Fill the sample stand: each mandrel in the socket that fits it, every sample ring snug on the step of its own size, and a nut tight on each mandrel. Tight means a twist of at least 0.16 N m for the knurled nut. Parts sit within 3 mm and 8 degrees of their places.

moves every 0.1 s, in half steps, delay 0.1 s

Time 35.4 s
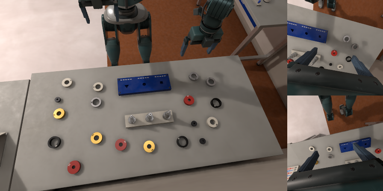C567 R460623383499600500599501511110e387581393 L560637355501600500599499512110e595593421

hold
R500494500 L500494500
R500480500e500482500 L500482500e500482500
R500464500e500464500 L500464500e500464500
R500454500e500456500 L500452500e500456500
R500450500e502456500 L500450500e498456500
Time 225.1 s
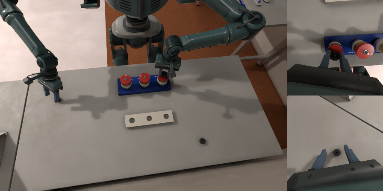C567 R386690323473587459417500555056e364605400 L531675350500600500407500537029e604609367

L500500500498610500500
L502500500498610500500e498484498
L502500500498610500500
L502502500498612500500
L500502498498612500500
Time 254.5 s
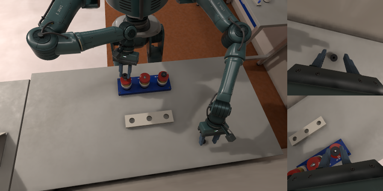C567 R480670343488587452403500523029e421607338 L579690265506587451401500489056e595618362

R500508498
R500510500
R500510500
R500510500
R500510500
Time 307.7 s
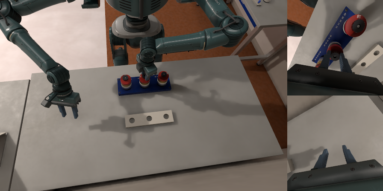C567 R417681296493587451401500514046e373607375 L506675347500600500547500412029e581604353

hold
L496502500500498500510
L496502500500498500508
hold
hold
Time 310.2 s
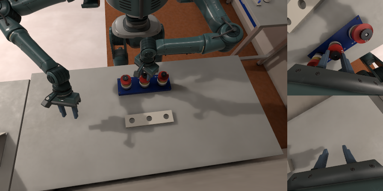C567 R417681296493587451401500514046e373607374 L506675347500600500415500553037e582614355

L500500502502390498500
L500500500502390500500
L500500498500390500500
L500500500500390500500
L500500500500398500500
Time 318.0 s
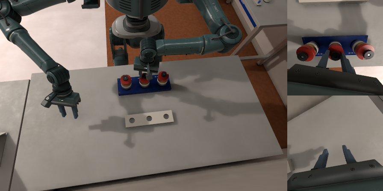C567 R417681296493587451401500514046e373608375 L506675347500600500400500504036e582615355

L500502500502390498500
L500500500500398498500
L500500498500436500500e498500500
hold
L500500500500496500500
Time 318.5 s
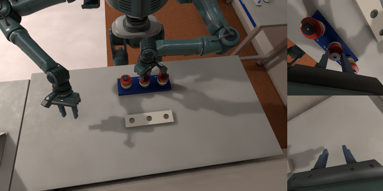C567 R417681296493587451401500514046e373608375 L506676347500600500428500431036e582618355

L500500500500500500487
hold
hold
hold
hold
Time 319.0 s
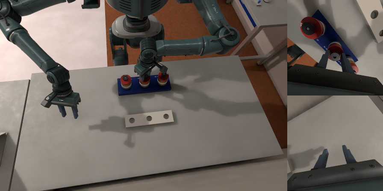C567 R417681296493587451401500514046e373608375 L506676347500600500428500431031e582618355

hold
hold
hold
L500500500500546500493
L500500500498592500504
L500500502498608500500
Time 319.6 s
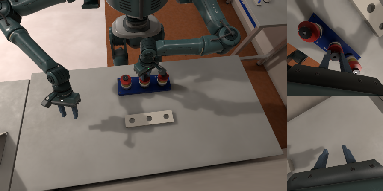C567 R417681296493587451401500514046e373608375 L506676347500600500409500459029e582616355

L500500502498610500500
L500500502500610500500
L502500500500610500500
L502500500498610500500
L502500500498610500500
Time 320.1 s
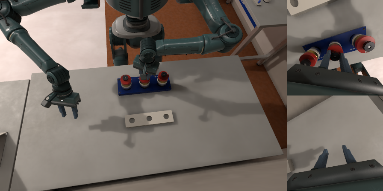C567 R417681296493587451401500514046e373608375 L506676347499600500418499558029e582613354

L502500500498610500500
L504500500498610500500
L504500500498610500500
L504500498498610498500
L504500498498610498500
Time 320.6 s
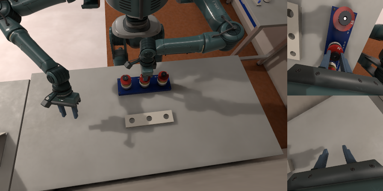C567 R417681296493587451401500514046e373608375 L506676347499600500499500600029e582611354

L502500498498610500500
L502500496498610500500
L502500496498610500500e498482498
L502500496498610502500
L500500496498610502500
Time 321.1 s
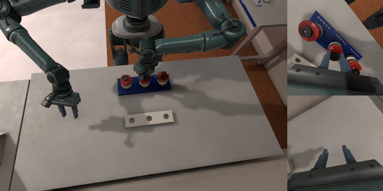C567 R417681296493587451401500514046e373608375 L506676347500600501591500542029e581607353

L500500496498610502500
L500500496496610502500
L498500496496610502500
L498500498498610502500
L498500498498610502500
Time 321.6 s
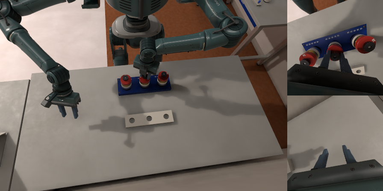C567 R417681296493587451401500514046e373608375 L506676347500600500582500443029e580605353

L498500498498602502500
L498500498500564502500
hold
L498500500500504500500
hold
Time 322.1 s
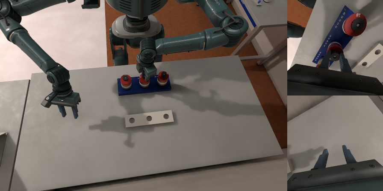C567 R417681296493587451401500514046e373608375 L506676347500600500545500411029e580604353

hold
L498500500500498502510
L498500500500498502508
hold
hold
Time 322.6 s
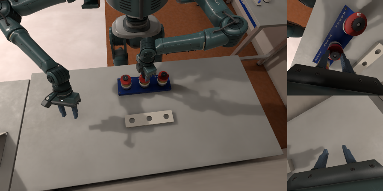C567 R417681296493587451401500514046e373608375 L506676347500600500545500411037e580604353

L500500500500476500500
L500500500502432500500
L500500500502400500500e498500500
L502500500502390498500
L500500500502390498500
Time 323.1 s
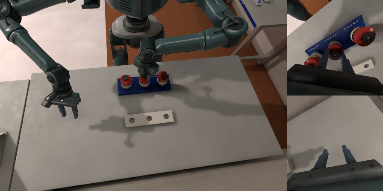C567 R417681296493587451401500514046e373608375 L506676347500600500590500457037e580605353

L500500500500390500500
L500500500500390500500
L500500500502390500500
L500500498502390500500
L500502498500390500500
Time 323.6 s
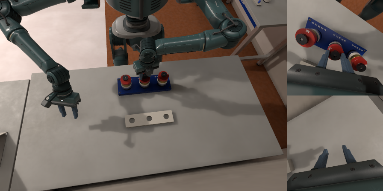C567 R417681296493587451401500514046e373608375 L506676347500600500583500556037e581608353

L500502500500390500500
L500500502502390500500
L502498500502390498500
L502500500500390498500e498502500
L500500500500392500500
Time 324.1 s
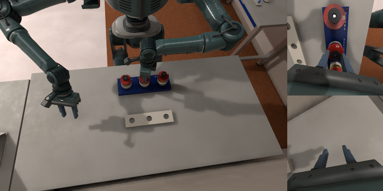C567 R417681296493587451401500514046e373608375 L506676347500600500493500600037e581610354

L498500500500392500500
L500500500502390500500
L500500500502390500500
L500502500500390500500
L500500498500390498500
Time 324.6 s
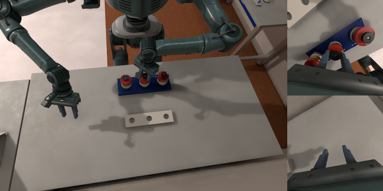C567 R417681296493587451401500514046e373608375 L506676347500600500410500545037e582614354

L502500500502390500500
L500500500502390500500e502510502
L500500500500390498500
L500500500500390498500
L500500500500414500500
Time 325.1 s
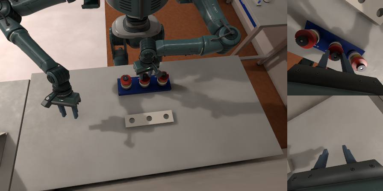C567 R417681296493587451401500514046e373608375 L506676347500600500417500445037e582617355

L500500500500458500500
hold
hold
L500500500500502500486
hold
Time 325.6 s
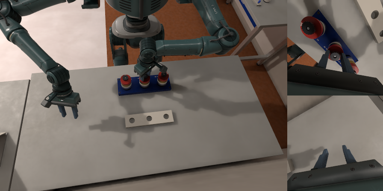C567 R417681296493587451401500514046e373608375 L506676347500600500428500431037e582618355

hold
hold
hold
hold
hold
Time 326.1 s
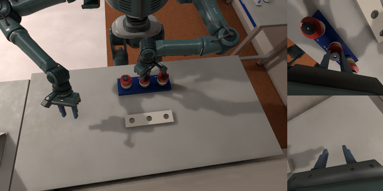C567 R417681296493587451401500514046e373608375 L506676347500600500428500431029e582618355

L500500500500500500493
L500500500500500500504
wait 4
L500500500500546500500
L500500500500592500500
L500500500500608500500
L500500500500610500500
L502500500500610502500
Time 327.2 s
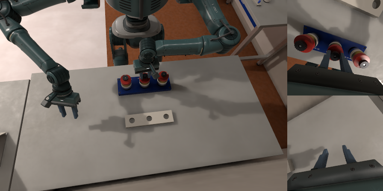C567 R417681296493587451401500514046e373608375 L506676347500600500400500499029e581616355

L502500500500610502500e504482498
L502500500498610500500
L502500500498610500500
L502500500498610500500
L502502500498610500500
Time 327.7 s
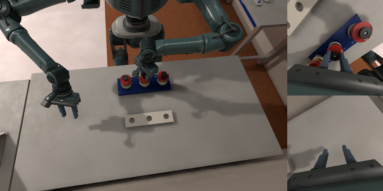C567 R417681296493587451401500514046e373608375 L506676347500600500449500586029e582612354

L502502500498610500500
L502502498498610500500
L502502498498610500500
L502502498498610500500
L502502498498610500500
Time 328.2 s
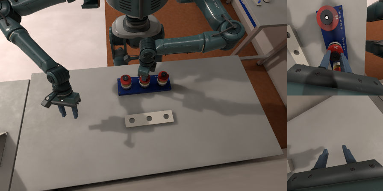C567 R417681296493587451401500514046e373608375 L506676347500600500549500587029e581609354

L502502498498610500500
L500502498498610500500
L500502496498610500500
L500502496498610502500
L500502498498610502500
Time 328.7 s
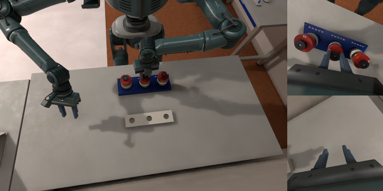C567 R417681296493587451401500514046e373608375 L506676347500600500600500502029e581607353

L500502498498610502500e498488500
Re500500500 L498502498498612502500
L498502498498612502500
L498502498500602500500
L498500498500564500500
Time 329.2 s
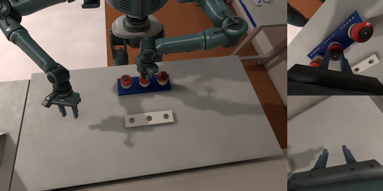C567 R417681296493587451401500514046e373608375 L506676347500600500554500416029e580605353

hold
hold
hold
L498500500500500500510
L498500500500500500507
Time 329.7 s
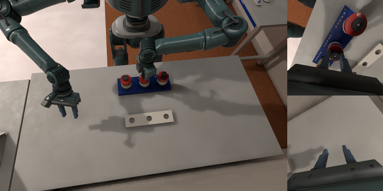C567 R417681296493587451401500514046e373608375 L506676347500600500545500411034e580604353

hold
hold
L502500500500476500500
L502500500500432500500e500496500
L500500500500402500500
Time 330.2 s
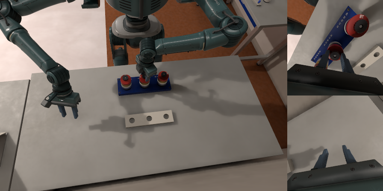C567 R417681296493587451401500514046e373608375 L506676347500600500565500424036e580604353

L500500500502394500500
L500500500502394500500
L500502500500394500500
L500502500500392500500
L500500500502392500500
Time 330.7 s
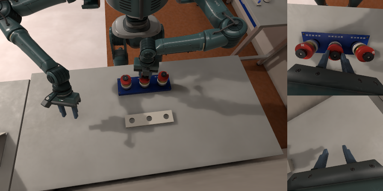C567 R417681296493587451401500514046e373608375 L506676347500600500599500515036e581606353

L500500500502394500500
L500500500502394498500
L500500500502392498500
L500500500500392500500
L500500498500392500500e500500500
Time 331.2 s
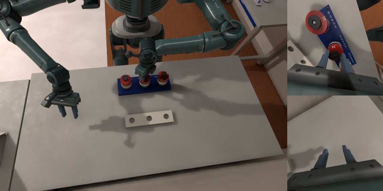C567 R417681296493587451401500514046e373608375 L506676347500600500540500592036e581610354

L500500500500394500500
L500500500500394500500
L502500500502392500500
L502500500502392500500
L500500500500394498500
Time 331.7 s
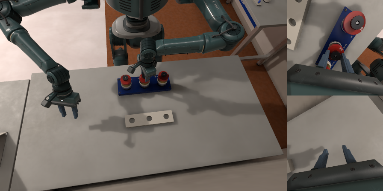C567 R417681296493587451401500514046e373608375 L506676347500600500443500582036e582612354

L500500500500394498500
L500500500502392500500
L500500500502392500500
L500500498500394500500
L498500500500394500500
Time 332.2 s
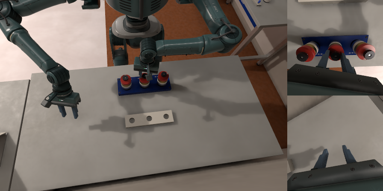C567 R417681296493587451401500514046e373608375 L506676347500600500400500495036e582616355

L500500500500392500500
L500500500502392498500
L500500500502394500500
L500500500500418500500
L500502500500460500500
